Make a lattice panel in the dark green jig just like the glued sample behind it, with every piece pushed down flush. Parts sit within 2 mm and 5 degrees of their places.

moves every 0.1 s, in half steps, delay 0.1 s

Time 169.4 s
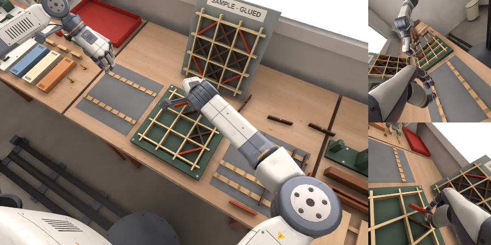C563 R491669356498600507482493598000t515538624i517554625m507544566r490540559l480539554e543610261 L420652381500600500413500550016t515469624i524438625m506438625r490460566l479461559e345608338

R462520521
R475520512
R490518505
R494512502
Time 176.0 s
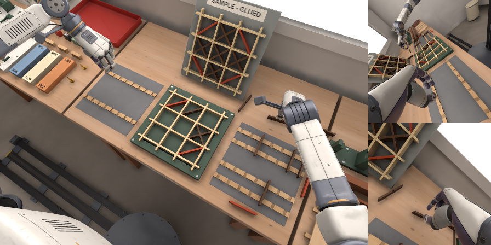C563 R576671340502600507546492588005t515532624i516561625m506543574r490540566l478539559e561610233 L420652381500600500413500550016t515469624i524438625m506438625r490460566l479461559e345608338

R531530494
R512530497500502500500
R504518500
R498510500
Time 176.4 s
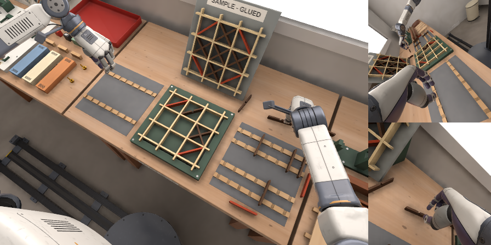C563 R580676339502600507548493587005t515532624i516561625m506543574r490540566l478539559e560612233 L420652381500600500414500550016t515469624i524438625m506438625r490460566l479461559e345608338

hold
hold
hold
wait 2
R502510502
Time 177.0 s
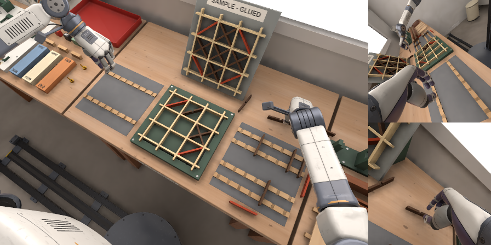C563 R580677339503600507548492587005t515532624i516561625m506543574r490540566l478539559e560612233 L420652381500600500414500550016t515469624i524438625m506438625r490460566l479461559e345608338

R502520502498500500500
R500526500
R500524500
R500518500
